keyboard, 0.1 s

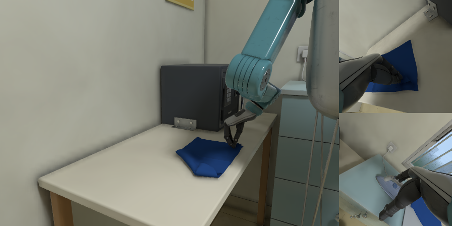R 677 -124 947, 0 100 0, 51 0 86, 96, tips 15 -12 123, 21 106 124, 4 106 125. L 236 318 859, -2 100 -1, 100 2 -1, 0, tips 13 -45 125, 22 -48 125, 3 -48 126. Camera 1091, 0 23 97, 100 1 0

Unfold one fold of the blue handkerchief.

L> a2 r6 s1
